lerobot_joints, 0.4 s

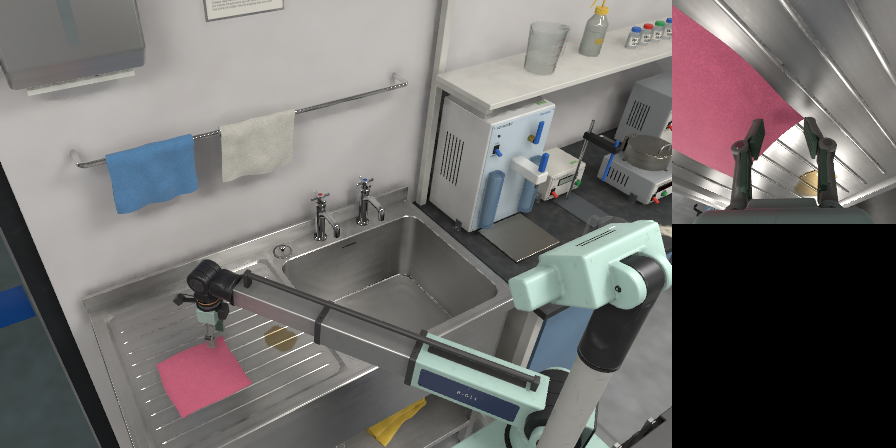R joints -35 92 212 212 0 -92 -12, 777 500 315, 0 0 -100, 72 -69 0, 51. Torso joints 636. Camera -277 767 1541, 67 -42 -62, -52 -85 2
{"j1.pos": -34.6, "j2.pos": 92.2, "j3.pos": 211.8, "j4.pos": 211.8, "j5.pos": -0.2, "j6.pos": -92.3, "j7.pos": -11.6, "grip.pos": 53, "t1.pos": 635.9}

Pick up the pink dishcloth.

{"j1.pos": -34.6, "j2.pos": 90.6, "j3.pos": 210.4, "j4.pos": 210.4, "j5.pos": -0.2, "j6.pos": -90.7, "j7.pos": -10.3, "grip.pos": 53, "t1.pos": 635.9}
